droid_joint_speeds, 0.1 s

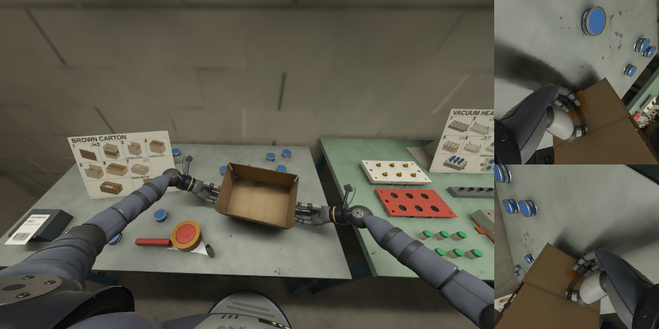R joints 26 49 -55 90 106 -38 87, 495 -123 881, 9 100 0, 29 -3 -96, 40, tips 16 19 125, 21 74 126, 4 74 126, -12 75 122, -28 77 109. L joints 26 42 -40 73 107 -63 71, 519 172 883, -7 -100 0, -29 3 96, 40, tips 15 -19 124, 21 -74 125, 4 -75 125, -13 -75 122, -28 -77 109. Torso joints 784. Base. Head 9 47. Camera 129 12 1495, 67 11 -73, 16 -99 0

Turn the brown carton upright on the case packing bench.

[0.21, -0.18, -0.10, -0.42, 0.19, -0.55, 0.33, 0.56, 0.000, 0.000, 0.000, 0.000, 0.000, 0.000, 0.000, 0.000, 0.000, 0.000, 0.000, 0.000, 0.000, 0.000, 0.000, 0.33, -0.24, -0.21, -0.57, 0.01, -0.52, 0.34, 0.58, 0.000, 0.000, 0.000, 0.000, 0.000, 0.000, 0.000, 0.000, 0.000, 0.000, 0.000, 0.000, 0.000, 0.000, 0.000, 0.000, 0.000, 0.000, 0.00, 0.00, 0.00]
